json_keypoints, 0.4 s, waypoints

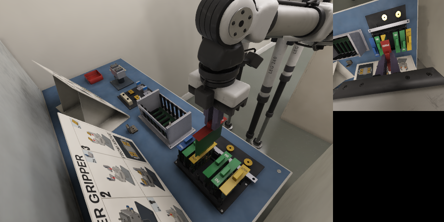R 715 264 236, 1 0 -100, 1 100 0, 11. Base. Camera 940 423 535, -39 -62 -68, -77 62 -12
{"arm": {"points": [714.0, 263.7, 356.4, 714.5, 248.4, 236.4, 714.9, 279.5, 236.4]}, "base": [0.0, 0.0, 0.000]}

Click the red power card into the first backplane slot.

{"arm": {"points": [685.8, 110.9, 365.1, 685.1, 101.0, 245.1, 685.5, 121.4, 245.2]}, "base": [-0.2, -0.1, 0.000]}
